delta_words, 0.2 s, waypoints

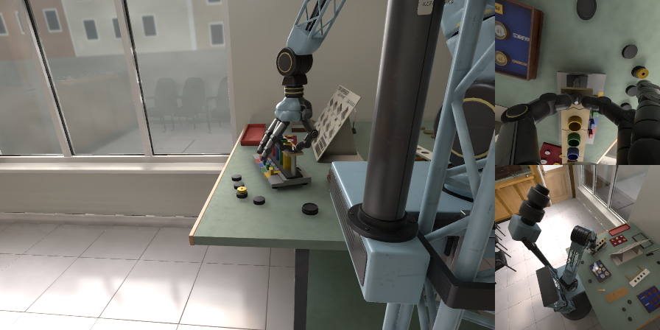R 139 309 880, 0 100 0, -98 0 -20, 15, tips 0 -22 158, 30 109 169, 0 17 160, -30 108 170. Base. Camera 441, -2 38 93, 100 5 0

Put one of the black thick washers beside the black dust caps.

R right 1 up 9 away 1 tipaway 0 close 15t500506497i500493504m500492496r500497502
